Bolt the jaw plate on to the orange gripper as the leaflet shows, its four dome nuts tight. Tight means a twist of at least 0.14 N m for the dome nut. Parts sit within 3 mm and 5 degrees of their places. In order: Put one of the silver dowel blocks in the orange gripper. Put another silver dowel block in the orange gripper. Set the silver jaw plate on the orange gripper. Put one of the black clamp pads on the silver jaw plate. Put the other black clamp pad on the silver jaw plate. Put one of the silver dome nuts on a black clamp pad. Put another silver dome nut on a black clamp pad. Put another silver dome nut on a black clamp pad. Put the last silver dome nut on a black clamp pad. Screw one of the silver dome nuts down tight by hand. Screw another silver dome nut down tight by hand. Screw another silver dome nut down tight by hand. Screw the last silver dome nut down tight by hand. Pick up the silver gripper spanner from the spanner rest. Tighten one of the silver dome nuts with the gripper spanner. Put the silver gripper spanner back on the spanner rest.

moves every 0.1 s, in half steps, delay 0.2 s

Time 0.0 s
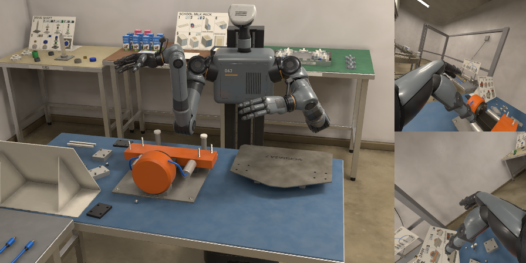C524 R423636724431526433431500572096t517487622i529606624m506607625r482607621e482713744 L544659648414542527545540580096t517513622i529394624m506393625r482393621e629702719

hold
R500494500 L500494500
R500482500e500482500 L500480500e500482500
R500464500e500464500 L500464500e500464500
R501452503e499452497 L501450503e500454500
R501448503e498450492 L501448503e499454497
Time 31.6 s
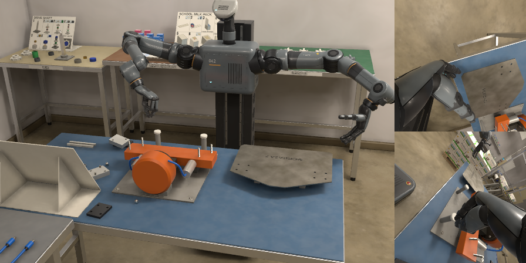C524 R443698745490597477595502469000t517541623i524552625m506550624r487541561e414638847 L651703697405526485474403496096t517513622i529394623m506393625r482393621e660655788

R473502502508526498500t501465501i503535501m500539501r500499505
R465502504509532496500t500468499i503532498m500528499
R462502505510536495500t500481498m500518498
R462502505510538495500
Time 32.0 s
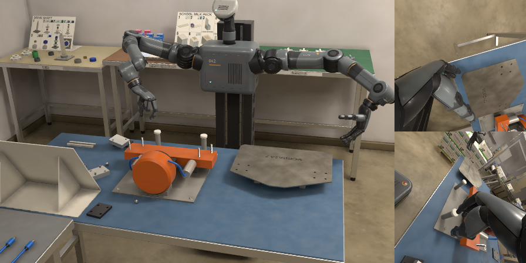C524 R438698745489598483590502456052t517513625i527581627m506583627r487540566e415638848 L651704697405526485474403496096t517513622i529394623m506393625r482393621e660655788

R462502505509538494500m500504499
R462502505509536494500
R462502505509536494500
R462502505509536494500
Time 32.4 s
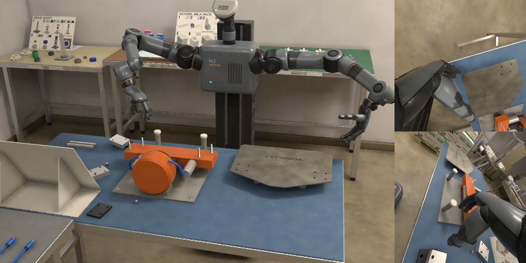C524 R430698747491599493574502433077t517500624i528594625m506594625r487540566e416636851 L651704697405526485474403496096t517513622i529394623m506393625r482393621e660655788

R463502503507536492500
R463504503505536491500
R464506506505536491500
R464510506506536490500
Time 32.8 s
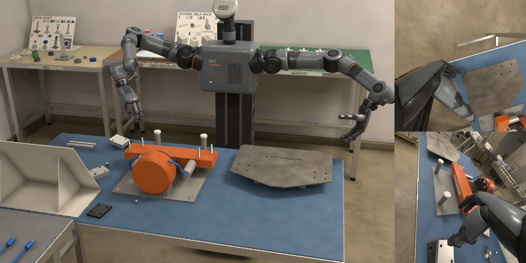C524 R422699748497600500554502416077t517500623i528594625m506594625r487540566e417635853 L651704697405526485474403496096t517513622i529394623m506393625r482393621e660655788

R465512504506536490500
R466516503503536490500
R466518503503538490500
R467518504502536489500
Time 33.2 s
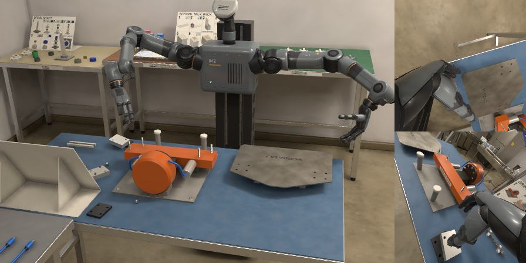C524 R415701749506600504530503405077t517500623i528594625m506594625r487540566e417634854 L651704697405526485474403496096t517513622i529394623m506393625r482393621e660655788

R470522503501536491500
R473526502501536491500
R477528503500536488500
R479528504499536490500
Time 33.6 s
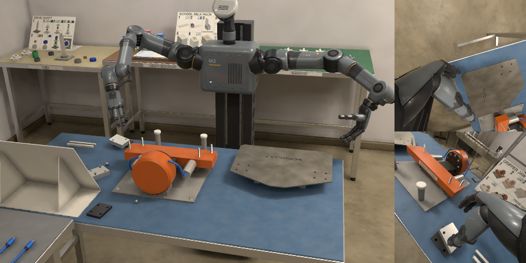C524 R408705749515599503503503400077t517500623i528594625m506594625r487540566e418633855 L651704697405526485474403496096t517513622i529394623m506393625r482393621e660655788

R482530503499536490500
R485530502496536491500
R489532503496538491500
R492534505496536491500
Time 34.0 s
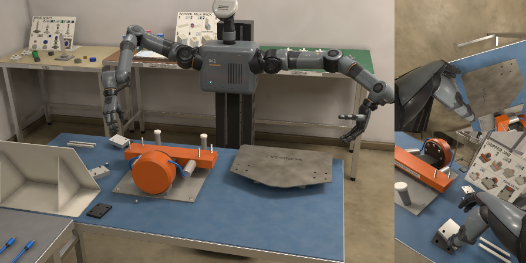C524 R404712750524597497476503403078t517500623i528594625m506594625r487540566e418633856 L651704697405526485474403496096t517513622i529394623m506393625r482393621e660655788

R496532502496532491500
R501528503495526492500
R502520501496520495500
R502512501498512496500
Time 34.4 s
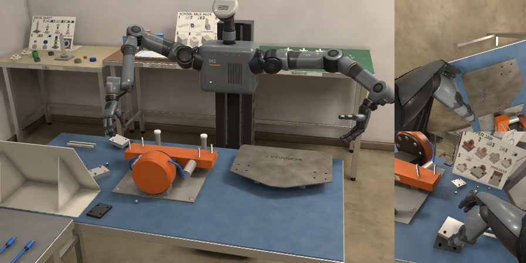C524 R403718750529595488453503412078t517500623i528594625m506594625r487540566e418634856 L651704697405526485474403496096t517513622i529394623m506393625r482393621e660655788

hold
R498502499500502500500
hold
R499500502
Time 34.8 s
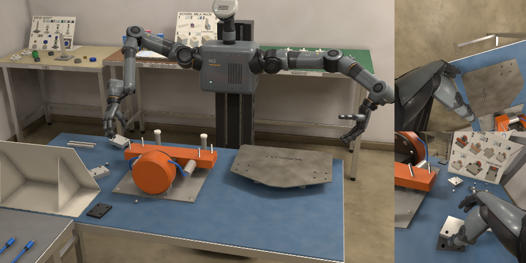C524 R403721750530594484447503415078t517500623i528594625m506594625r487540566e418634857 L651704697405526485474403496096t517513622i529394623m506393625r482393621e660655788

hold
hold
hold
R496508502500498500500
R492518505498496499500
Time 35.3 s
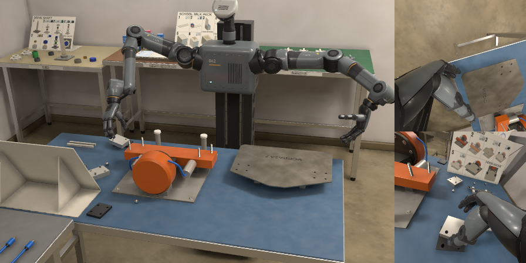C524 R403721750530594484447503415078t517500623i528594625m506594625r487540566e418634857 L651704697405526485474403496096t517513622i529394623m506393625r482393621e660655788

R494528506499496497500
R494534506
R495536504500498500500
R499532502
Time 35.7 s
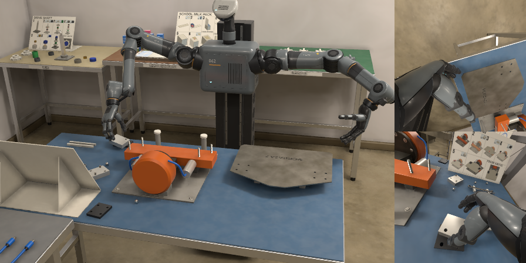C524 R402724751531594485449503414078t517500623i528594625m506594625r487540566e417635856 L651704697405526485474403496096t517513622i529394623m506393625r482393621e660655788

R500520500
R500512500
R500506500
hold
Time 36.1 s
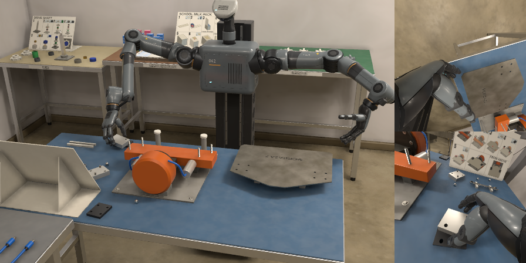C524 R402731751531594485450503414078t517500623i528594625m506594625r487540566e416639854 L651704697405526485474403496096t517513622i529394623m506393625r482393621e660655788

hold
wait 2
R499504502
R499510502
hold
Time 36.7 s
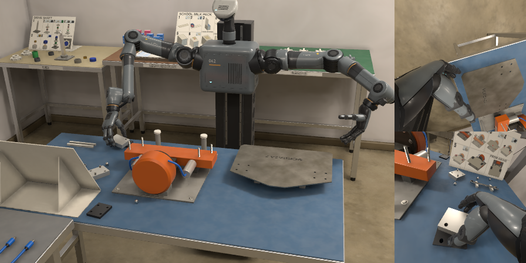C524 R402731751531594485449503414078t517500623i528594625m506594625r487540566e416639854 L651704697405526485474403496096t517513622i529394623m506393625r482393621e660655788

hold
hold
Rt500503500i500496500m500497500
Rt500506500i499494500m500495500
Ri499494500m500495500
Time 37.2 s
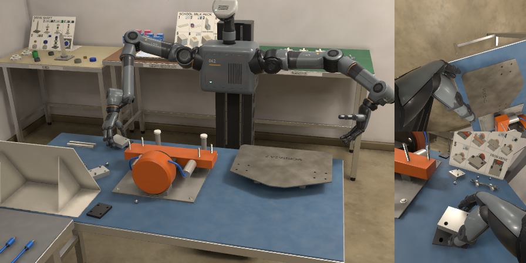C524 R402733751531594485449503414077t517500623i528594625m506594625r487540566e415640854 L651704697405526485474403496096t517513622i529394623m506393625r482393621e660655788

Rt500505500i499494500m500495500
Rt500505500i499494500m500495500
Rt500505500i499494500m500495500
Rt500505500i499495500m500495500
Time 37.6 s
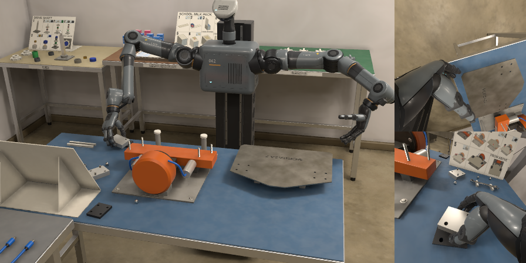C524 R402733751531594485449503414064t517506623i527585625m506588625r487540566e415640854 L651704697405526485474403496096t517513622i529394623m506393625r482393621e660655788

Rt500499500i500499500m500495500
Rt500499500m500495500
Rt500502500m500499500
Rt501515500i500494500m500496499r500500499
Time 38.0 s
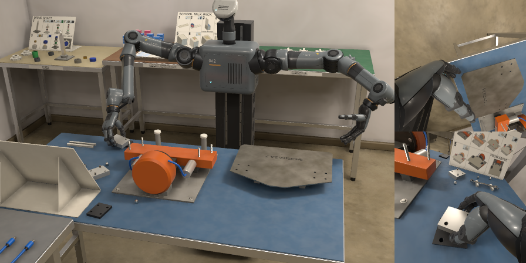C524 R402733751531594485449503414058t517508623i527582625m506582625r487540566e415640854 L651704697405526485474403496096t517513622i529394623m506393625r482393621e660655788

R500500500t501526497i499488499m500491498r500500497
Rt502533494i499485498m500486496
Rt502531494i499485498r500500497
Rt503531494i499483498m500484496r500500497
